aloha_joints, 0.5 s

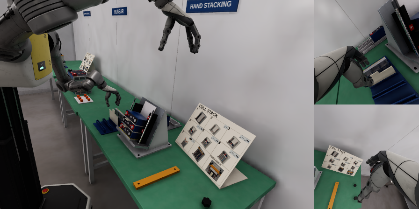R joints 90 71 -58 80 -98 81 -151, 697 -304 624, 0 0 -100, 100 0 0, 104, tips 9 -10 133, 25 112 135, 7 113 135, -11 113 131. L joints -2 34 -39 134 -12 -97 70, 434 262 170, 2 1 -100, -90 -43 -2, 48, tips 13 -19 134, 25 -83 136, 7 -83 136, -11 -84 132. Torso joints 884. Base. Camera 502 -983 682, 18 91 -38, 98 -17 7
[-0.034, 0.591, -0.685, 2.335, -0.215, -1.685, 1.219, 0.46, 0.013, -0.019, 0.134, 0.025, -0.083, 0.136, 0.007, -0.083, 0.136, -0.011, -0.084, 0.132, 1.570, 1.247, -1.018, 1.397, -1.708, 1.411, -2.628, 1.00, 0.009, -0.010, 0.133, 0.025, 0.112, 0.135, 0.007, 0.113, 0.135, -0.011, 0.113, 0.131, 0.884, 0.000, 0.000, 0.000]

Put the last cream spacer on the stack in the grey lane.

[-0.032, 0.592, -0.673, 2.330, -0.185, -1.691, 1.211, 0.46, 0.013, -0.019, 0.134, 0.025, -0.083, 0.136, 0.007, -0.083, 0.136, -0.011, -0.084, 0.132, 1.571, 1.247, -1.019, 1.397, -1.708, 1.411, -2.628, 1.00, 0.009, -0.010, 0.133, 0.025, 0.112, 0.135, 0.007, 0.113, 0.135, -0.011, 0.113, 0.131, 0.883, 0.000, 0.000, 0.000]
